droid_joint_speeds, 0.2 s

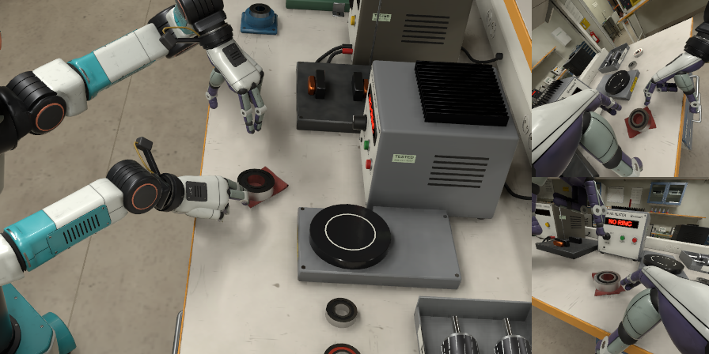R joints 115 0 -85 85 -91 40 -130, 508 319 27, -31 47 -83, 67 72 16, 93, tips 15 -10 122, 24 104 119, 6 105 123, -9 31 78, -18 32 70. L joints 12 94 51 114 93 -98 31, 448 417 142, 1 0 -100, -100 -9 -1, 87, tips 15 3 122, 24 -98 121, 6 -99 123, -9 -32 79, -18 -32 70. Torso joints 135. Camera 1336 -419 1075, -51 54 -67, 69 72 5

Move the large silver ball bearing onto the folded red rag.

[0.00, 0.00, 0.00, 0.00, 0.00, 0.00, 0.00, 0.00, 0.000, 0.000, 0.000, 0.000, 0.000, 0.000, 0.000, 0.000, 0.000, 0.000, 0.000, 0.000, 0.000, 0.000, 0.000, 0.04, -0.04, 0.03, 0.03, 0.01, -0.07, 0.00, 0.06, 0.000, 0.000, 0.000, 0.000, 0.000, 0.000, 0.000, 0.000, 0.000, 0.000, 0.000, 0.000, 0.000, 0.000, 0.000, 0.000]
